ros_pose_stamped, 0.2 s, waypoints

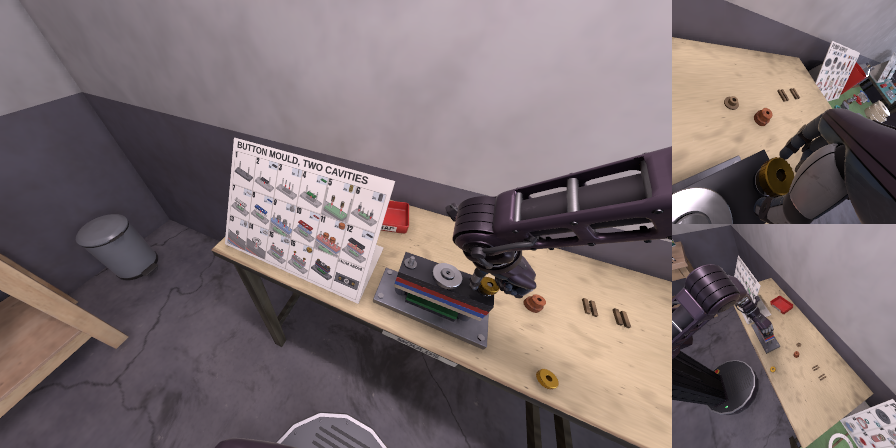R 461 -126 153, 0 0 -100, 46 -89 0, 28, tips 13 11 104, 13 67 106, 6 36 62, -8 34 54, -18 33 49. Base. Camera 124 33 563, 63 30 -72, 43 -90 0
pose: {position: {x: 0.4607, y: -0.1264, z: 0.1525}, orientation: {x: 0.972, y: 0.237, z: -0.002, w: 0.000}}
gripper: {position: 0.0275}
thumb: {thumb_x: 0.0129, thumb_y: 0.0115, thumb_z: 0.1045}
index: {index_x: 0.0130, index_y: 0.0669, index_z: 0.1059}
middle: {middle_x: 0.0055, middle_y: 0.0362, middle_z: 0.0623}
ring: {ring_x: -0.0083, ring_y: 0.0341, ring_z: 0.0542}
little: {little_x: -0.0183, little_y: 0.0326, little_z: 0.0493}
base: {forward: 0.0000, left: 0.0000, turn_left: 0.000}

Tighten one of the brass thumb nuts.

pose: {position: {x: 0.4610, y: -0.1265, z: 0.1530}, orientation: {x: 0.860, y: 0.510, z: -0.002, w: 0.000}}
gripper: {position: 0.0280}
thumb: {thumb_x: 0.0127, thumb_y: 0.0099, thumb_z: 0.1045}
index: {index_x: 0.0137, index_y: 0.0672, index_z: 0.1059}
middle: {middle_x: 0.0055, middle_y: 0.0371, middle_z: 0.0615}
ring: {ring_x: -0.0083, ring_y: 0.0341, ring_z: 0.0544}
little: {little_x: -0.0182, little_y: 0.0326, little_z: 0.0499}
base: {forward: -0.0002, left: -0.0001, turn_left: 0.000}
